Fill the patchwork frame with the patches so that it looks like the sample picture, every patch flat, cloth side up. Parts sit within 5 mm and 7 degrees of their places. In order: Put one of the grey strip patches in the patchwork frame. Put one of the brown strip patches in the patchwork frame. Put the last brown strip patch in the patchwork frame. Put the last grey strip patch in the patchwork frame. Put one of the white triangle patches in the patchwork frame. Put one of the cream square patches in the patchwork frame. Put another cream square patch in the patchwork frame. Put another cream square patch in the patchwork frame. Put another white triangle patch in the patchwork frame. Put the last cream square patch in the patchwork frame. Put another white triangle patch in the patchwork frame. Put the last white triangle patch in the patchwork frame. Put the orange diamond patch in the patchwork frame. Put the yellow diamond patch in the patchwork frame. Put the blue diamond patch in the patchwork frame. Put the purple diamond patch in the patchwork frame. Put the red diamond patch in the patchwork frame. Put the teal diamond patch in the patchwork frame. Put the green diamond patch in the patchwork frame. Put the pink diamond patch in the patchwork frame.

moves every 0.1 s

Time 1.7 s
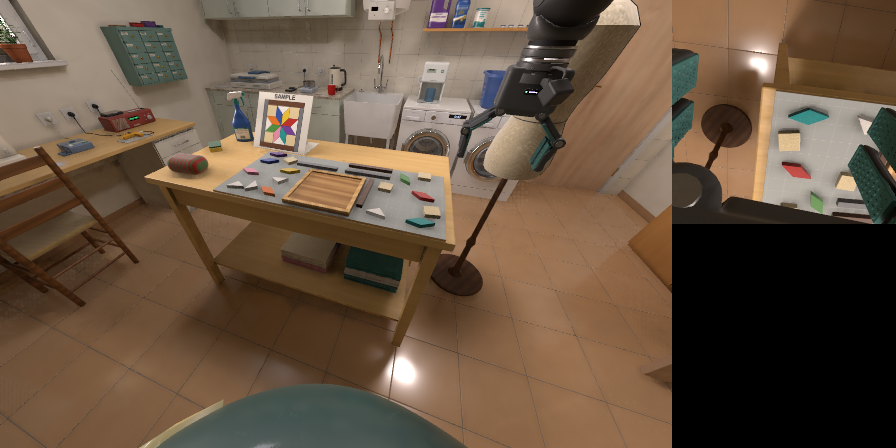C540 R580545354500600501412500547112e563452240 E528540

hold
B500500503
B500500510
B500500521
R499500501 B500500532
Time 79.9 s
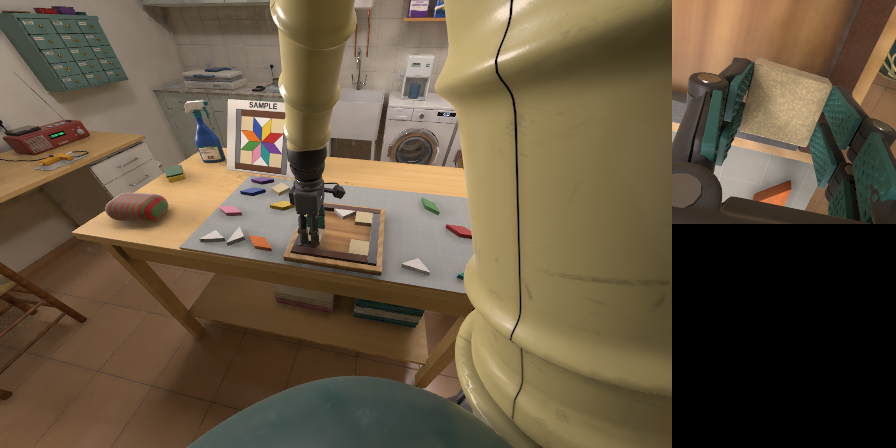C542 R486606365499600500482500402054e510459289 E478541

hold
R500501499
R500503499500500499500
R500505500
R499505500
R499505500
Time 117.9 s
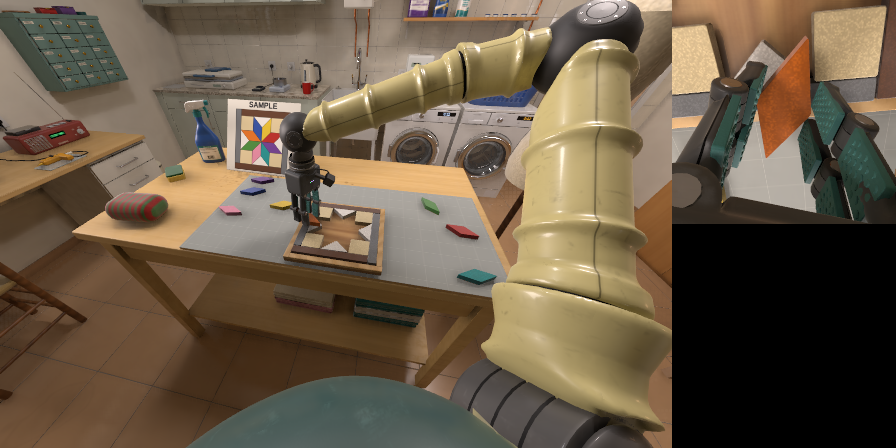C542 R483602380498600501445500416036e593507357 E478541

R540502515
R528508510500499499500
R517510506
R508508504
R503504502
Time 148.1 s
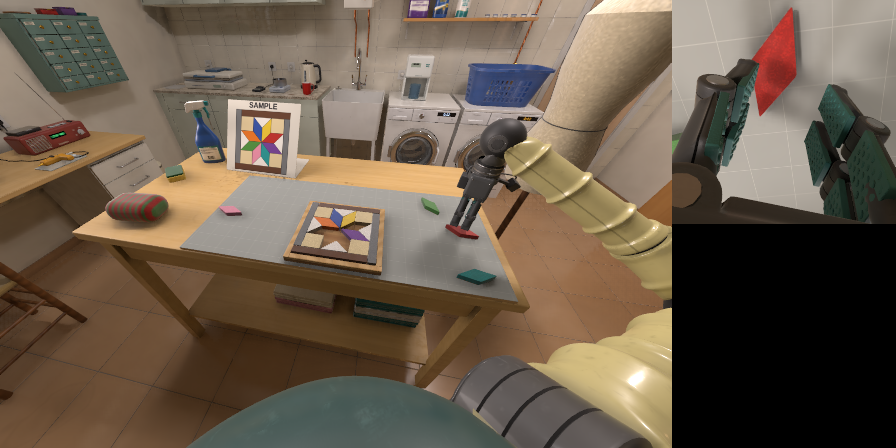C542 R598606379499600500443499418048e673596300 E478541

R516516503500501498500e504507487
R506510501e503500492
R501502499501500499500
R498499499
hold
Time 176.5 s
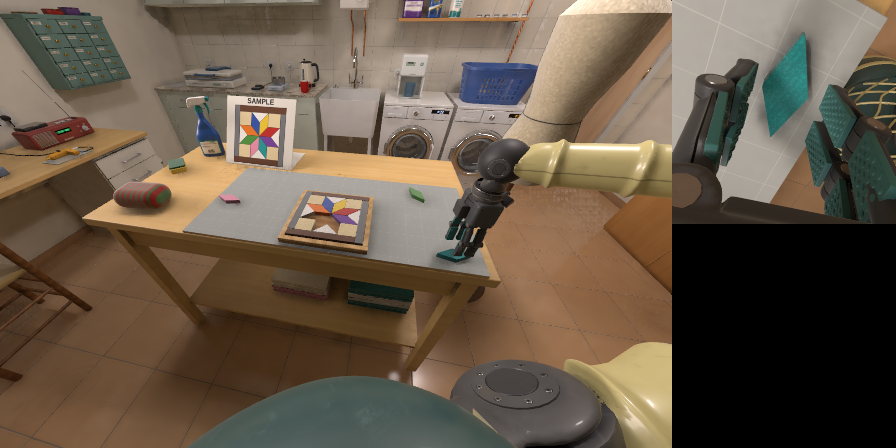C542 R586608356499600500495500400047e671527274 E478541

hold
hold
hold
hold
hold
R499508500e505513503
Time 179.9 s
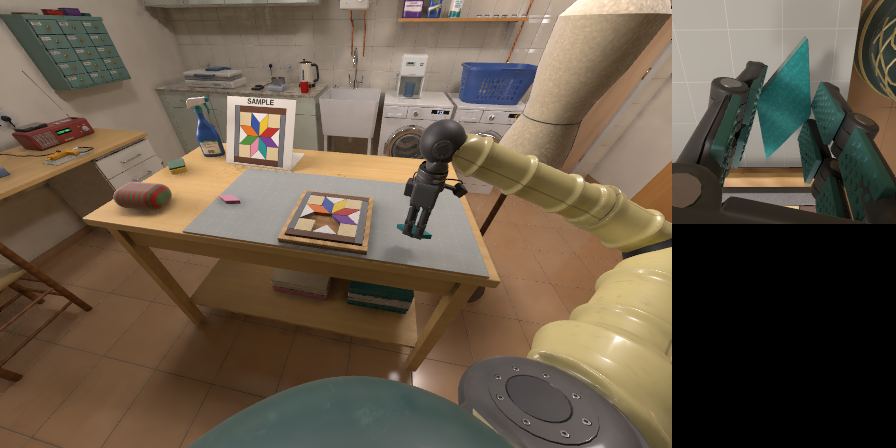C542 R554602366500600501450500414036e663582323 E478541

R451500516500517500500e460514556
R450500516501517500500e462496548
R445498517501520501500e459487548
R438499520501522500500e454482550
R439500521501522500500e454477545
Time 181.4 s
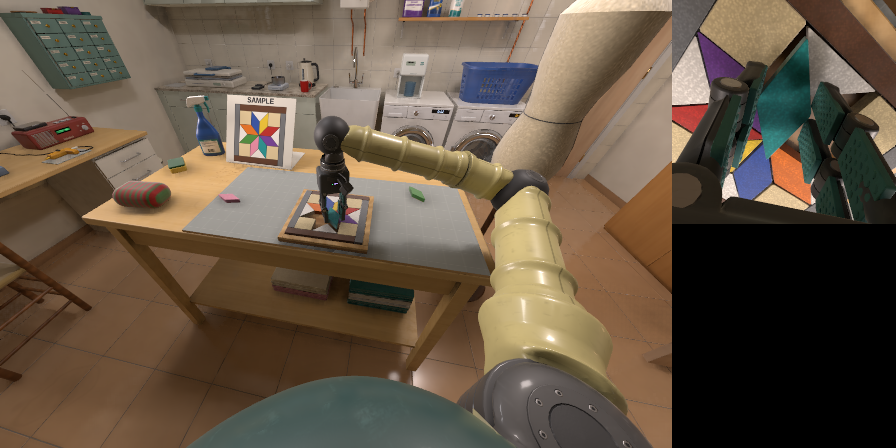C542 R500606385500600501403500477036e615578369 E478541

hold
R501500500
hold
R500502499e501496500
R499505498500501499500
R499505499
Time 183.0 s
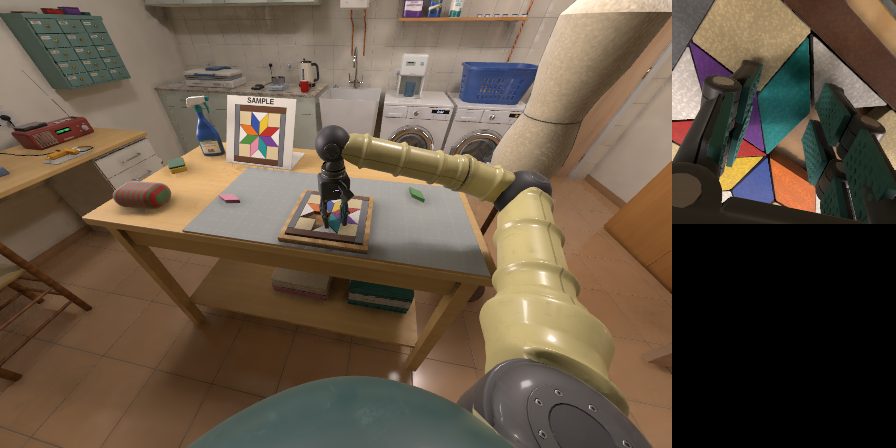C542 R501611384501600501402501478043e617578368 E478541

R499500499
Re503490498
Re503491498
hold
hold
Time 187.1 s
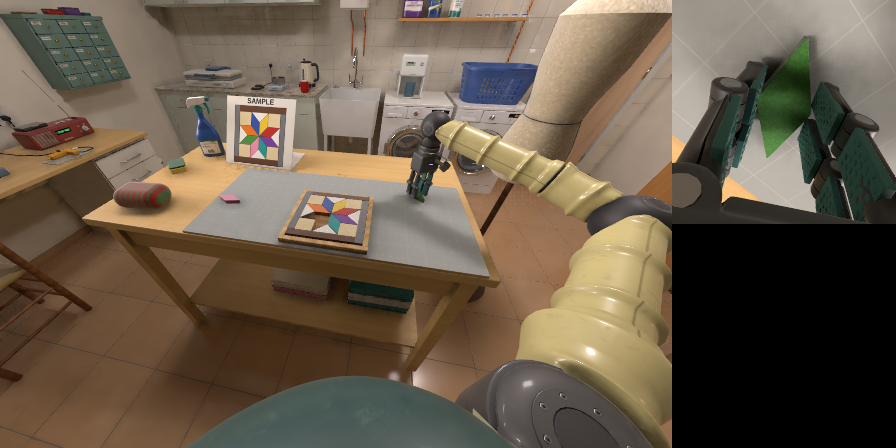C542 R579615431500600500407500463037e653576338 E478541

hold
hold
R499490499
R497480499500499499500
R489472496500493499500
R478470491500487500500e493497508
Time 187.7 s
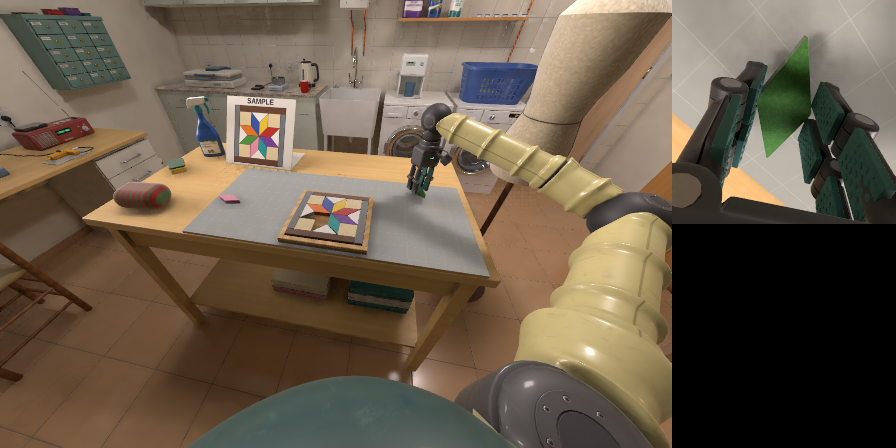C542 R578610431500600500408500462037e651574339 E478541

R465477486500483500500e490497511
R455487482500482500500e487499515
R449493480500481500500
R450499480499481500500
R451501480499482500500
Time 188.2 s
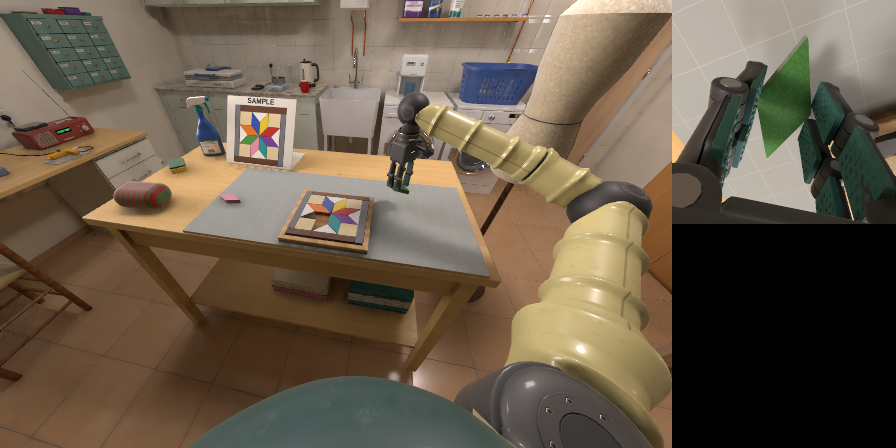C542 R554601421500600501428501431037e644572347 E478541

R450500480500482501500e480500519
R449499480500482501500e478501520
R449499480499481500500e476498521
R449500480499481500500e473496522
R450499480500482501500e473500521
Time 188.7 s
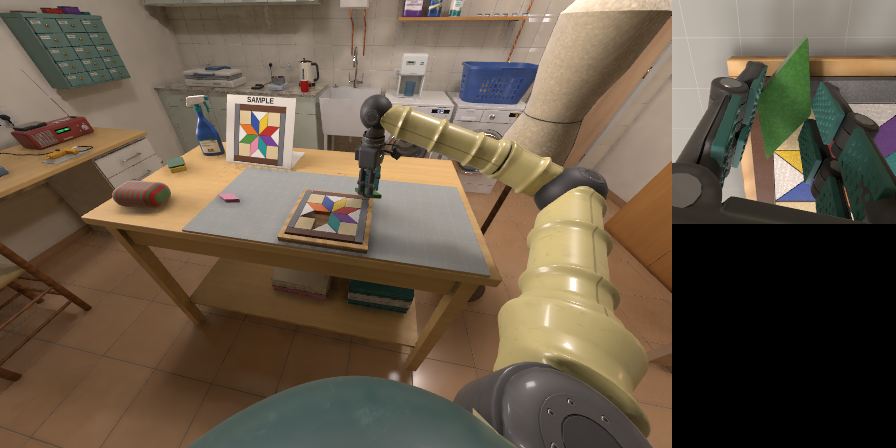C542 R526600410500600500456500410037e631570358 E478541

R450499479500482501500e471499521
R450500480500482500500
R449500480500482500500e466486520
R450500480500482501500e466484518
R454501481500481501500e467492517
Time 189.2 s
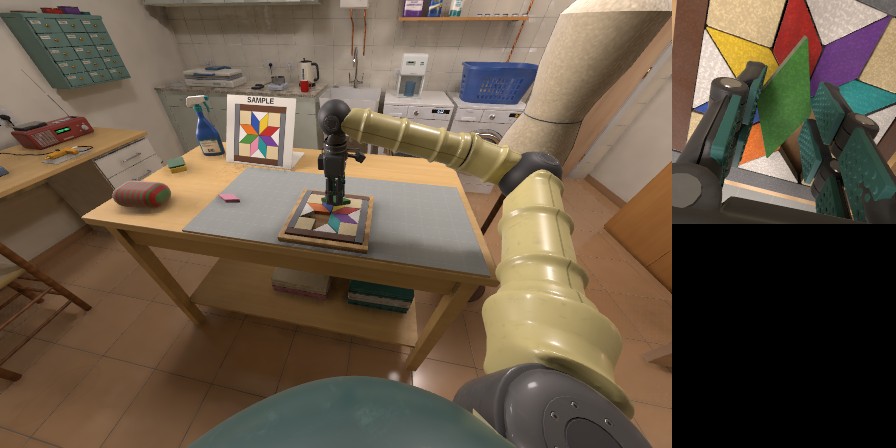C542 R502601400500600501486501401037e613566369 E478541

R461505484500482501500e470501515
R472511489499483501500
R482513493500484500500
R491509496500489500500
hold
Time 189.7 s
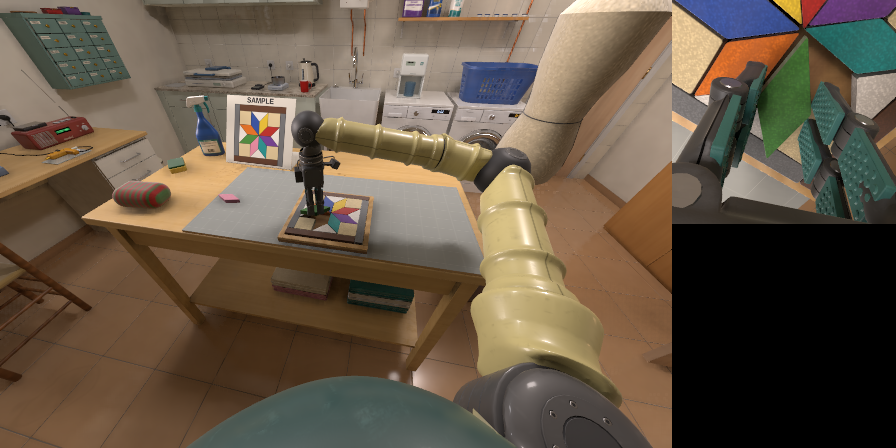C542 R485606393500600500519500402037e602567375 E478541

R500500499500499501500
hold
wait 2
R500500500
hold
R501500500
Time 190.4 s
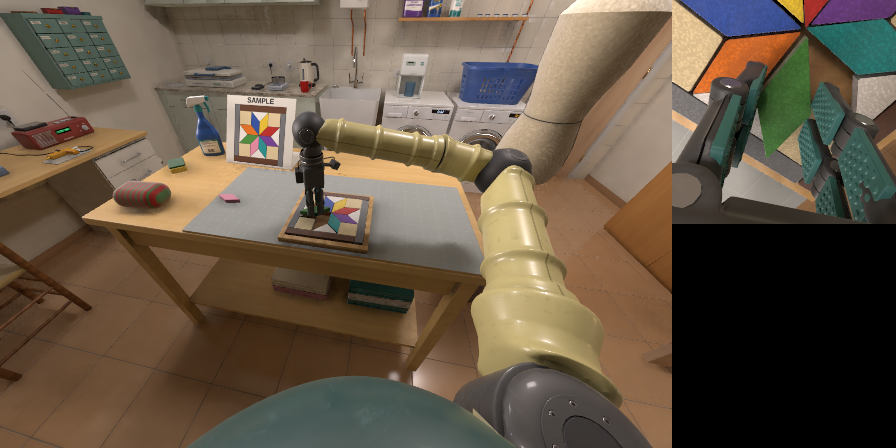C542 R485606393499600500520500402037e603567374 E478541

hold
hold
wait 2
R500502499
R500504499500501500500
R499505499
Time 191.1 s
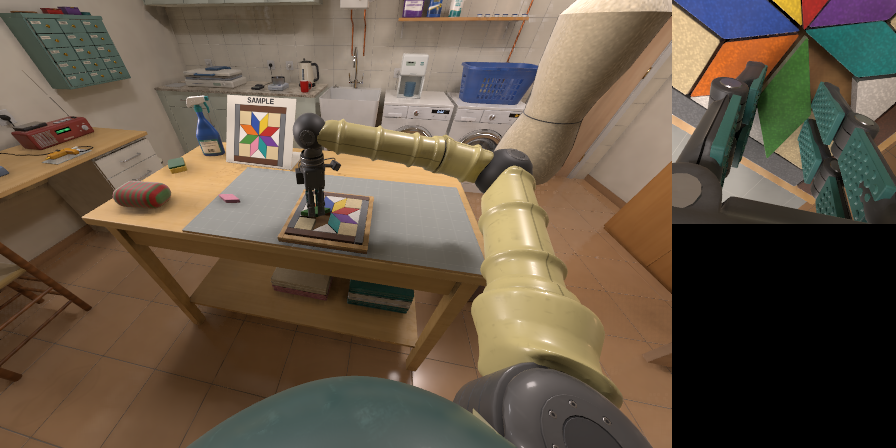C542 R486607393499600500519500402037e603567374 E478541

R499504500
R498504500
R498505500
R498505500
R498504500e498504501
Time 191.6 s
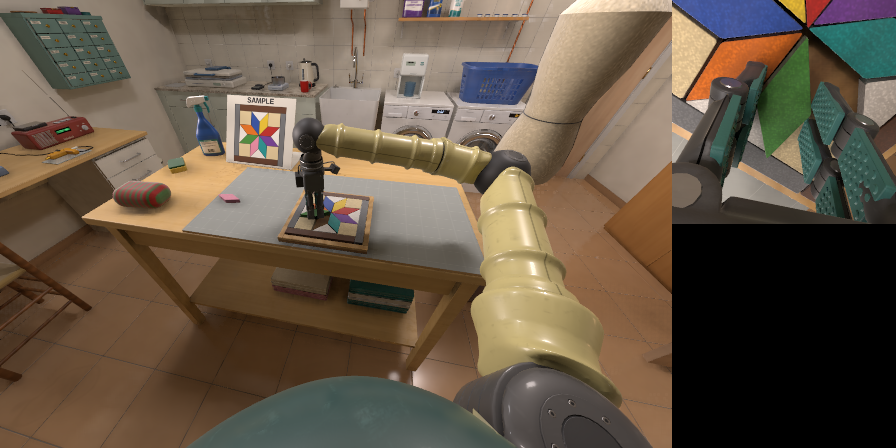C542 R485609393499600500519500402037e603568375 E478541

R498503500e499506501
Re498503501
hold
R500499499
hold
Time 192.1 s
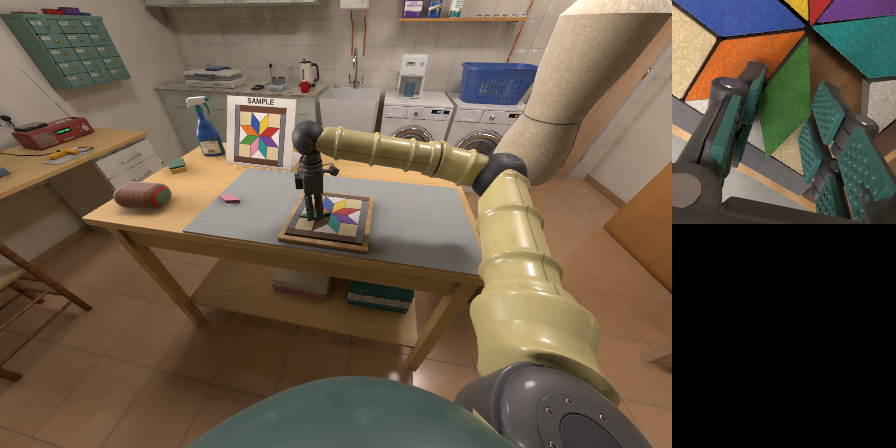C542 R484611394499600500519500402037e602570375 E478541

hold
R499500500500500500515
R500500500500500500506
hold
hold
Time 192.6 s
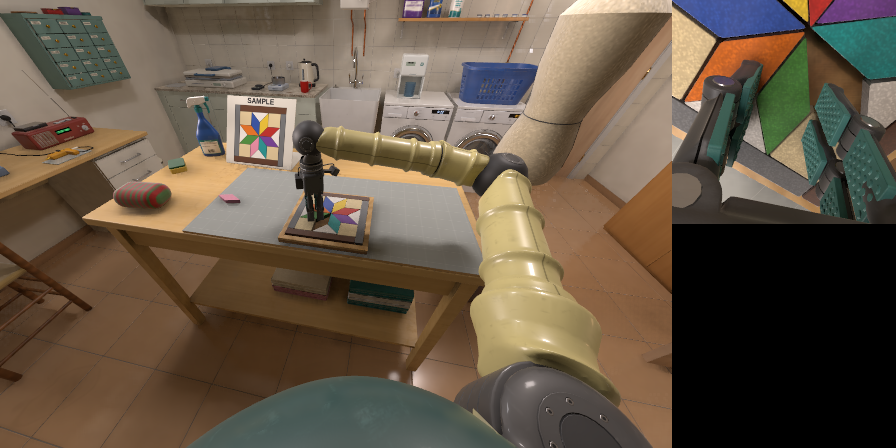C542 R485611394499600500519500402043e603570375 E478541

hold
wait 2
R497490500500501500500
R493481502500502500505
R480480506500505499500
R467486511500507499500e466492512
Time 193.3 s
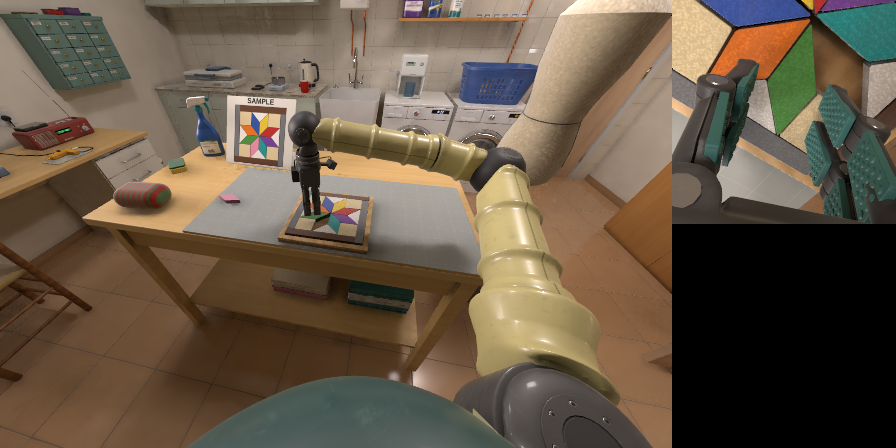C542 R480605395499600500515500401048e598566376 E478541

R457494515500507500500e457497514
R453498517500507500500e455497513
R452499518501508500500e451497512
R451500517501508500500e451498510
R451501517501508500500e453496507
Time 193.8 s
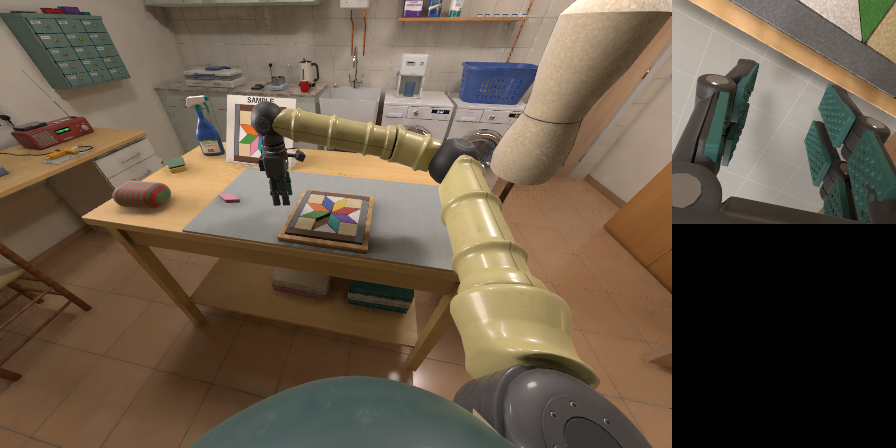C542 R456603404500600499501499400048e573564383 E478541

R451500517501507501500e449496506
R451500517501507501500e449498504
R451500518501508500500e449497501
R451501518501508500500e447498499
R451500518501508501500e447497497
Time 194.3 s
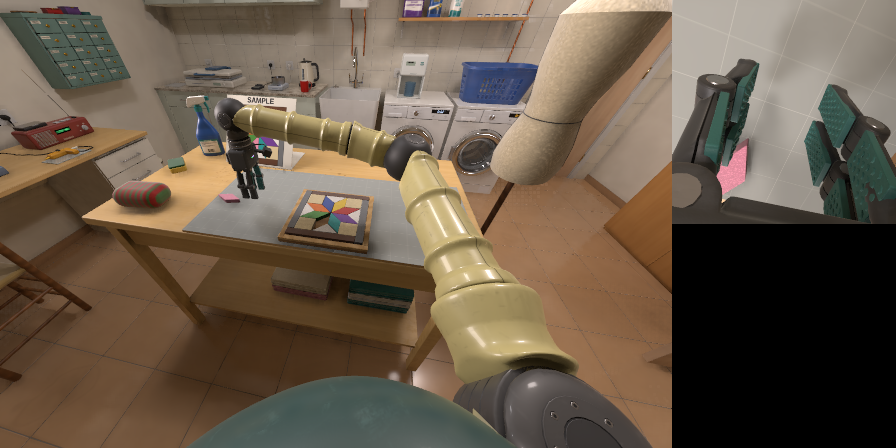C542 R429603413500600499487499401048e544562384 E478541

R451500517501508501500e447496494
R454502517502507500500e447499492
R458506516502507500500
R465510513501508501500
R476513509501508501500
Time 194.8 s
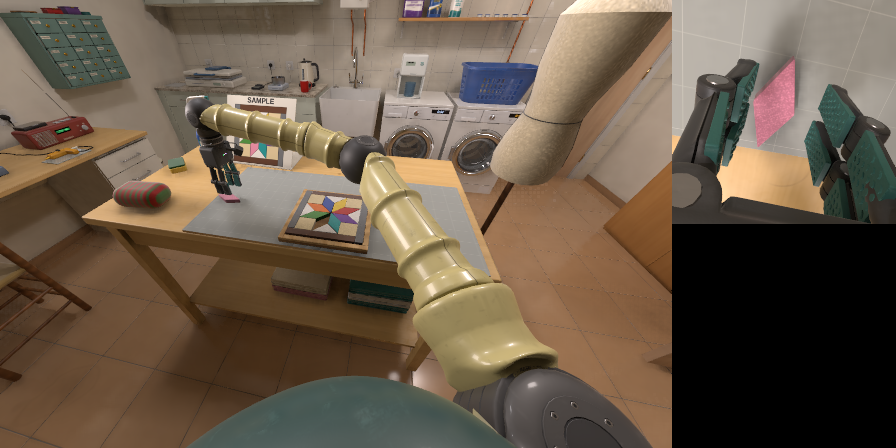C542 R406605422500600499472499404048e517562379 E478541

R486515505502507501500
R494510502
R499504500501501500500
R500500500
hold
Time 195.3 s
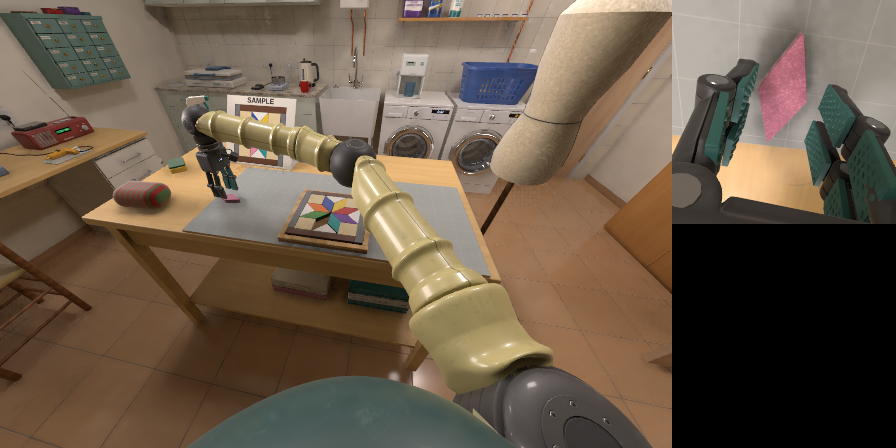C542 R402609423500600500466500406048e513563378 E478541

R500501500
R502507500500501500500e504508501
R502513500
R501513500
R500508500
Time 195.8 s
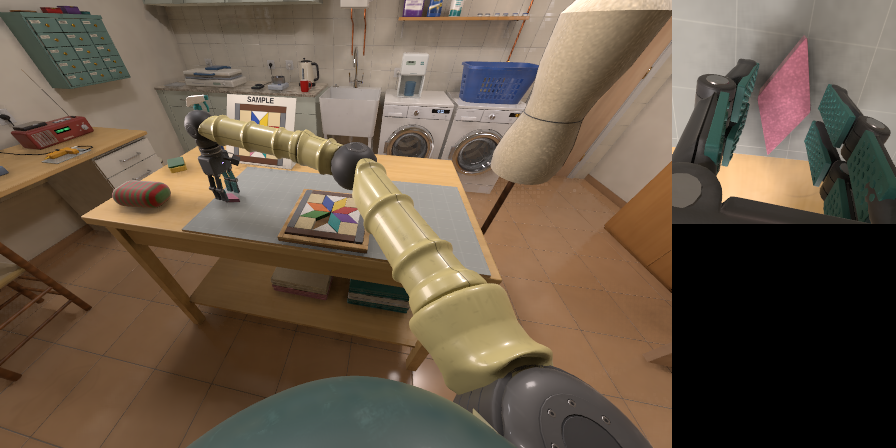C542 R402613423500600500466500406048e513566379 E478541

hold
hold
R500500500500500500485
hold
hold
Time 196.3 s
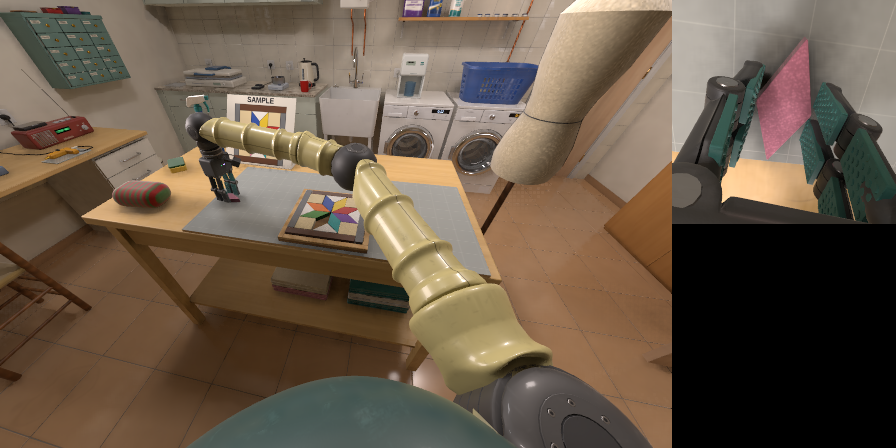C542 R402614423500600500466500406037e513566379 E478541

hold
hold
R500499500500500500496
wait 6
R500500499
R499500499
hold
hold
hold
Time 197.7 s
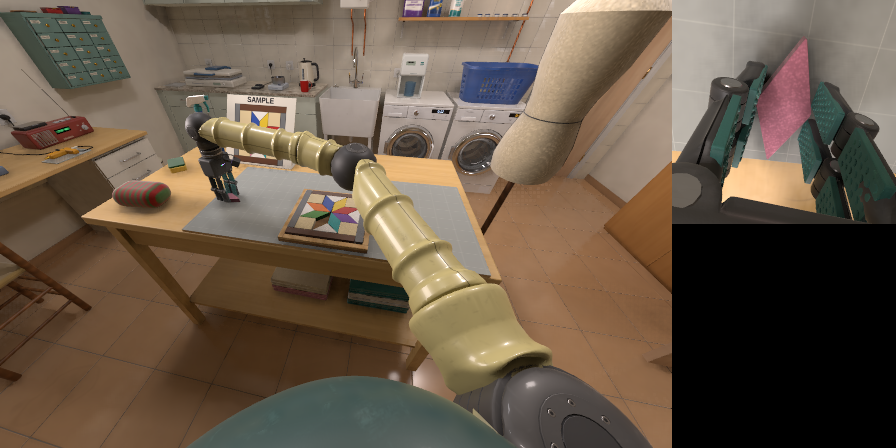C542 R402614423500600500466500406037e513566379 E478541

R500490499
R502481499500499500500e501493500
R509473496500494500500e509490502
R518473492500488500500e522488504
R531478487500484500500e536490508
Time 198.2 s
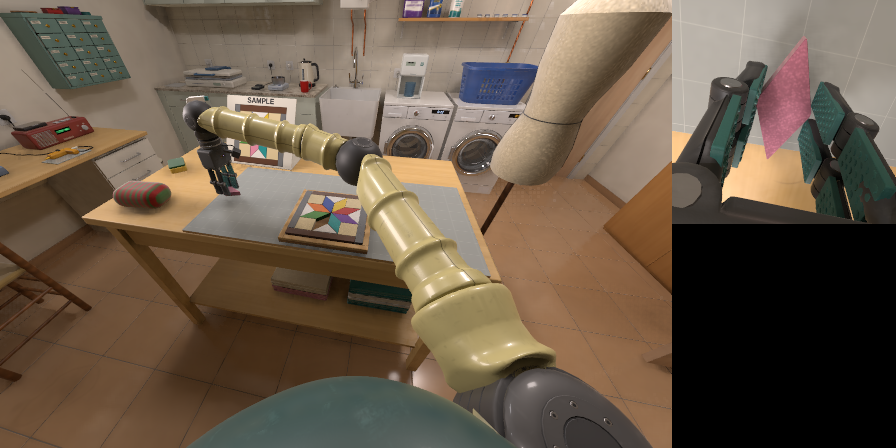C542 R406604422500600501474501403037e518562380 E478541

R541485482499482500500e547496510
R547493480499482500500e555498509
R548498479499482499500e553503507
R548500479499482499500e551505505
R548500479499482499500e552503502
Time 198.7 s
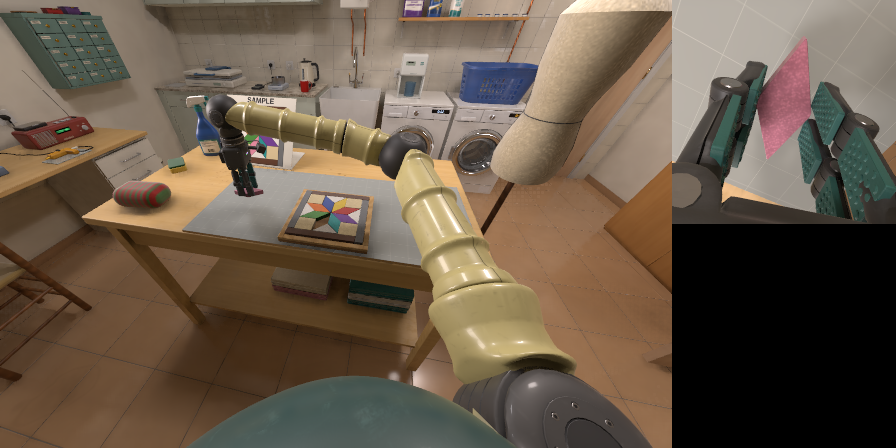C542 R430601411500600502508502400037e546562384 E478541

R549500479499483499500e550505500
R549500480498483499500
R549501480498482499500
R548500479499482500500e550503493
R548500479499482500500e547508492
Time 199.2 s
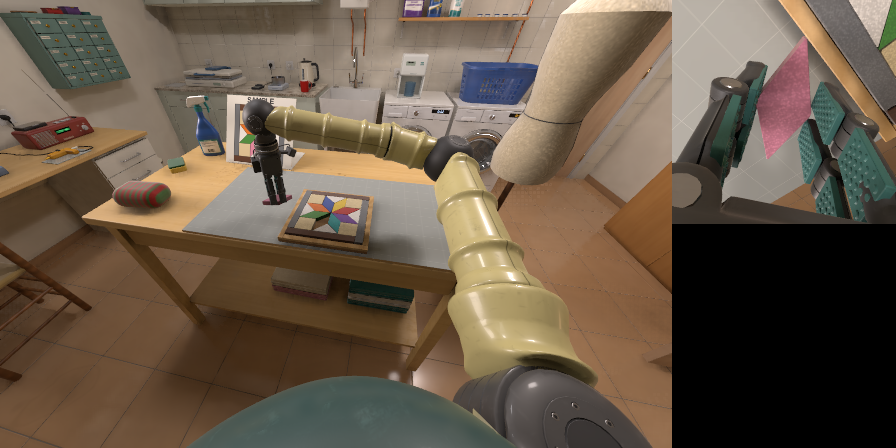C542 R457600400499600502540502408037e575563382 E478541

R548500479499483499500e546506490
R547500479499483499500e546505488
R547500479499482499500e546506486
R544502481499482499500
R538506483499482499500
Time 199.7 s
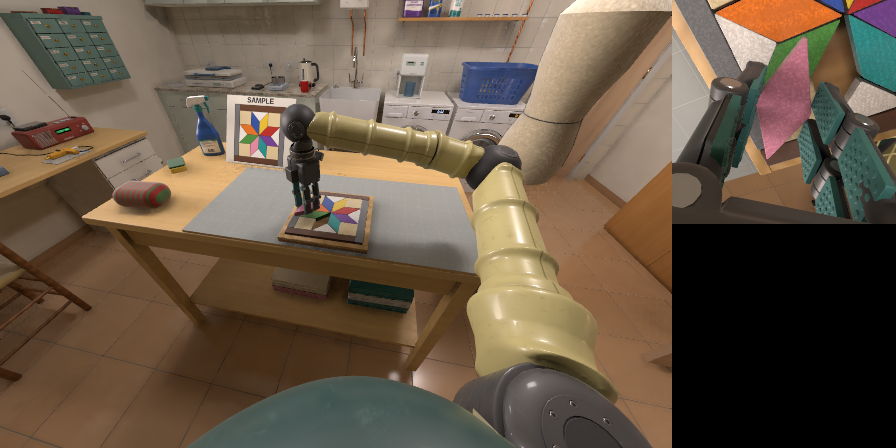C542 R482601389499600501568502427037e600566376 E478541

R527510488499483499500
R516513493499484499500e518509493
R507509496499490500500e507508497
R502504499500496500500
hold
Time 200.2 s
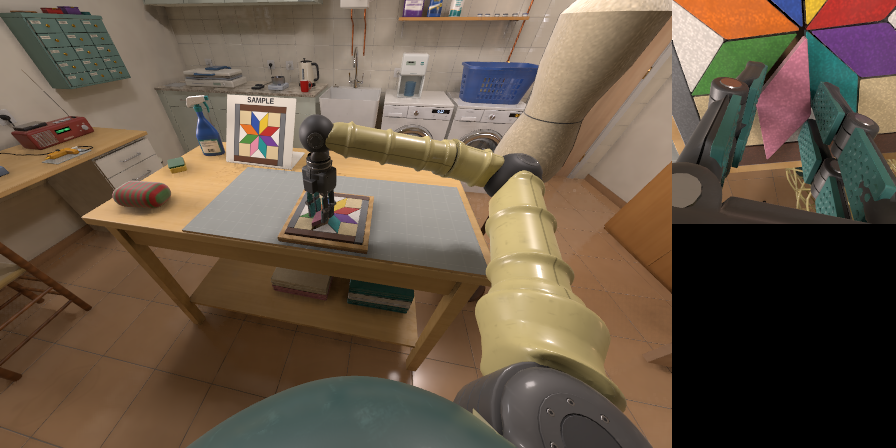C542 R491605386499600500583501444037e608569372 E478541

hold
hold
hold
R499501499
R499503499
R499505500
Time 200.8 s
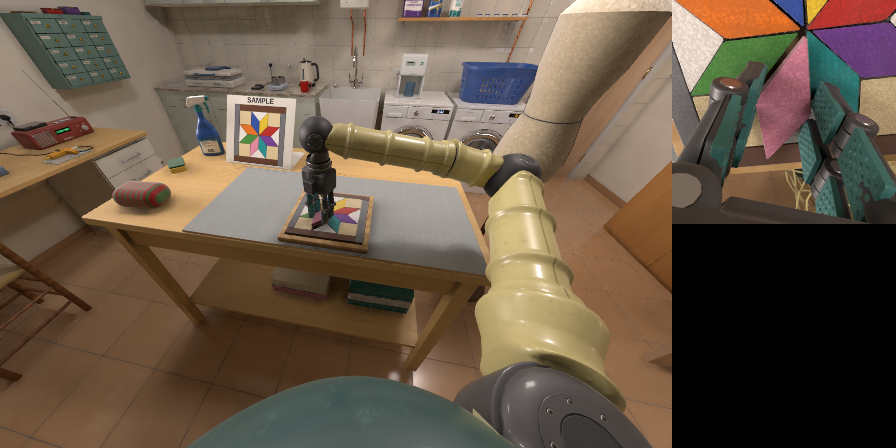C542 R490606386500600501583501444037e608569372 E478541

R499506500
R500505499
R500505499
R500504500
R500504500
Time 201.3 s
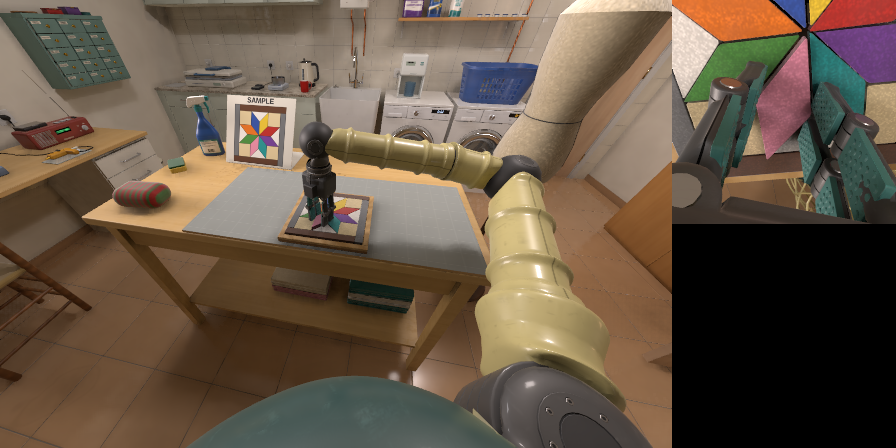C542 R490609386500600501583501444037e609570372 E478541

R500503500
R500502499
hold
hold
hold
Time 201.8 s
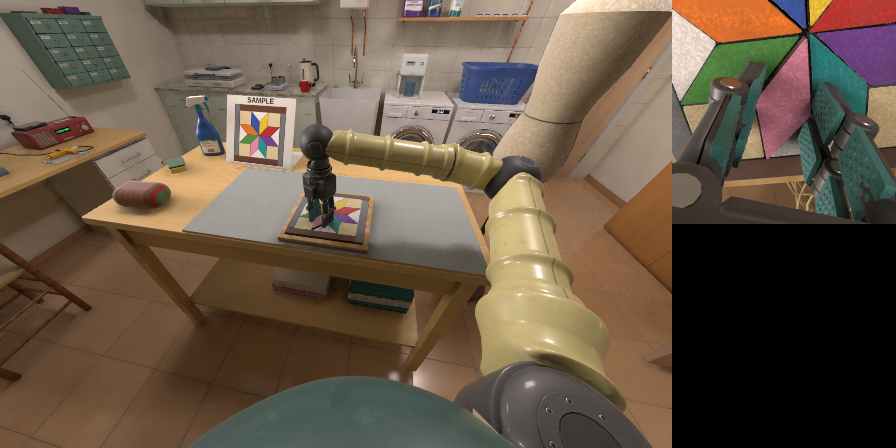C542 R491610386500600501583501444037e609571372 E478541

R500499500500500499515
R500499500500500499506
hold
hold
hold
hold
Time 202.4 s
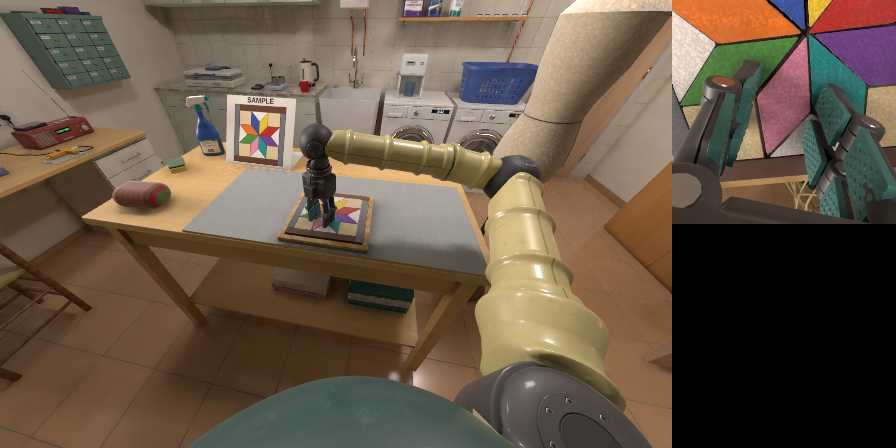C542 R491610386500600501583500444043e608570372 E478541

R499494499
R499486500500500500540e498497501
R500476500500500500540e497494501
R500469499500500500540e498480499
R500462500500500500540e499469497
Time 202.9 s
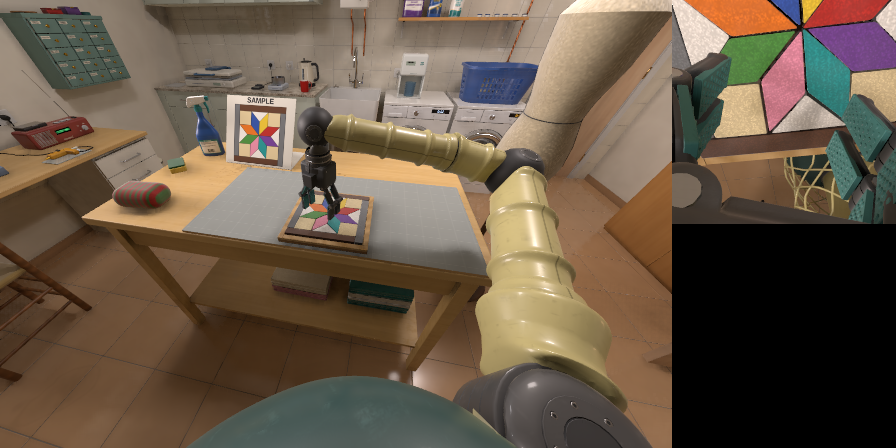C542 R491599385500600500583500444088e608566372 E478541

R499456500500500500531
R499453500
R499452500e494477499
R500456500e495474497
R500462499e498464492
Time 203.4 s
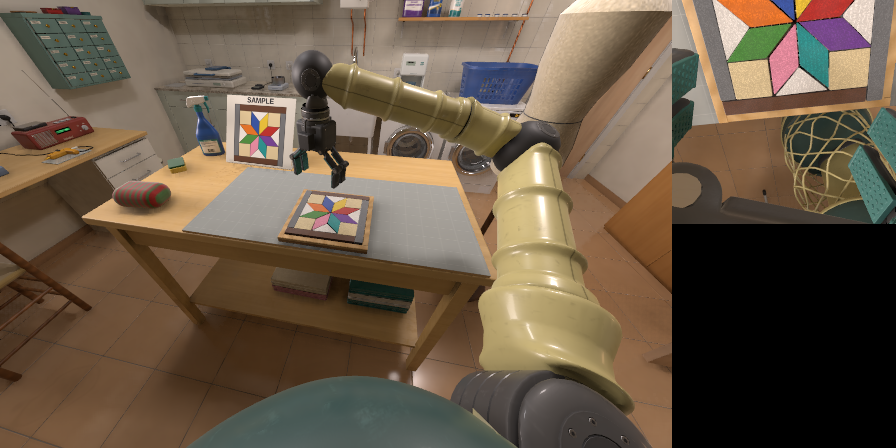C542 R491574386500600500583500444112e605551371 E478541

R499471499e500463490
R499479500e500470491
R499489500e500483494
R500496500
hold
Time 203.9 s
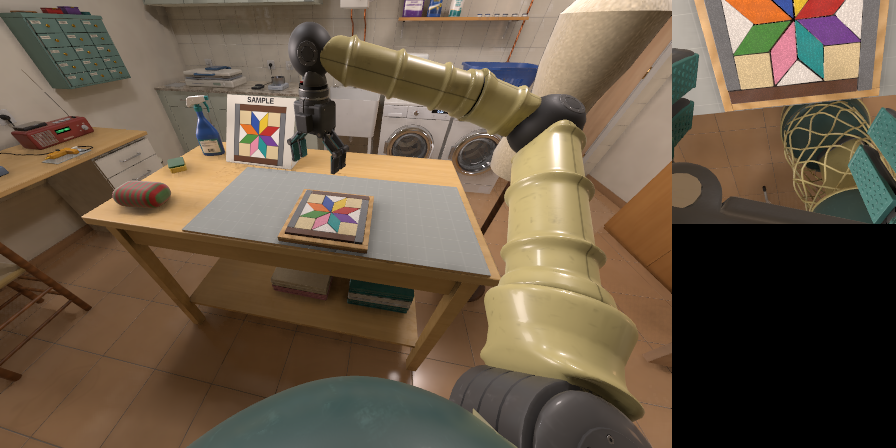C542 R491566386500600500583500444112e605538367 E478541

hold
hold
hold
hold
hold
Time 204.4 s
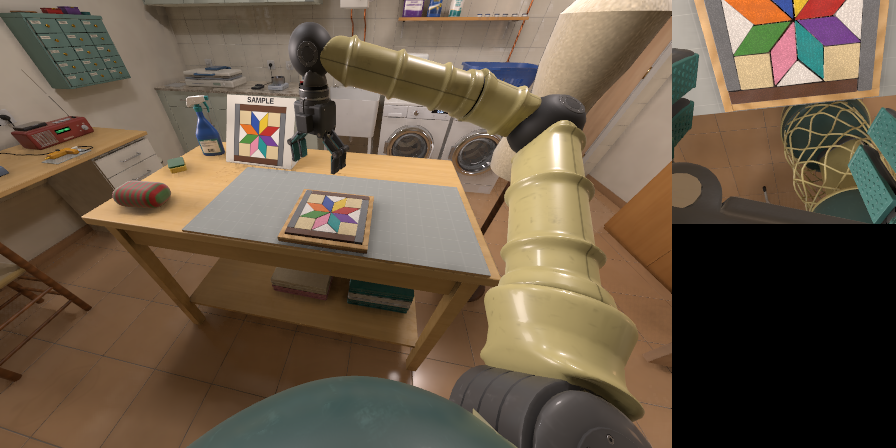C542 R491566386500600500583500444112e605538367 E478541

hold
hold
hold
hold
hold
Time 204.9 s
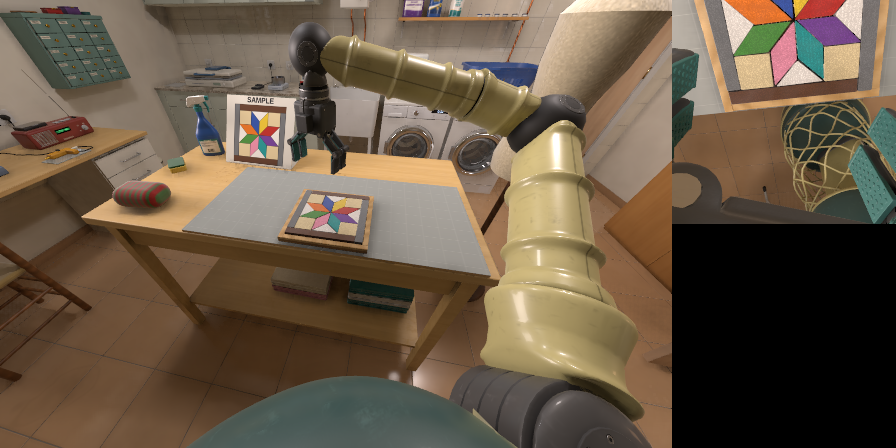C542 R491566386500600500583500444112e606538367 E478541

done
